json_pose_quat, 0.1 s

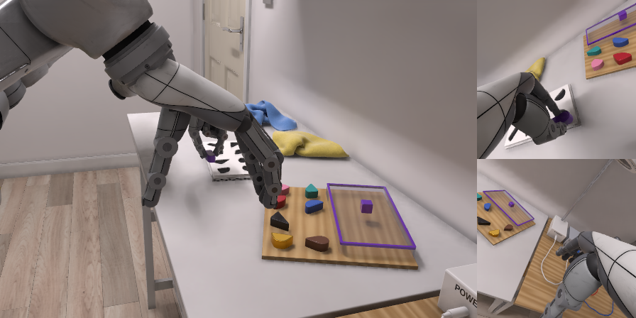R 503 -328 1022, 0 0 -100, 100 0 0, 104, tips 9 -10 133, 25 112 135, 7 113 135, -11 113 131. L 547 198 868, 4 0 -100, -96 -26 -4, 4, tips 16 -36 134, 17 -64 135, 7 -48 68, -11 -46 61. Base. Camera 469 -773 1235, 14 92 -37, 99 -14 2
{"right": {"position": [0.503, -0.328, 1.022], "rotation": [0.002, -0.705, -0.709, 0.000], "gripper": 0.104, "thumb": [0.009, -0.010, 0.133], "index": [0.025, 0.112, 0.135], "middle": [0.007, 0.113, 0.135], "ring": [-0.011, 0.113, 0.131]}, "left": {"position": [0.547, 0.198, 0.868], "rotation": [0.012, -0.795, 0.606, -0.014], "gripper": 0.004, "thumb": [0.016, -0.036, 0.134], "index": [0.017, -0.064, 0.135], "middle": [0.007, -0.048, 0.068], "ring": [-0.011, -0.046, 0.061]}, "base": [0.000, 0.000, 0.000]}

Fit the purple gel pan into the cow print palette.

{"right": {"position": [0.503, -0.328, 1.023]}, "left": {"position": [0.556, 0.258, 0.868], "rotation": [0.017, -0.863, 0.505, -0.009], "gripper": 0.000, "thumb": [0.018, -0.055, 0.127], "index": [0.020, -0.045, 0.128], "middle": [0.007, -0.049, 0.068], "ring": [-0.011, -0.047, 0.060]}}
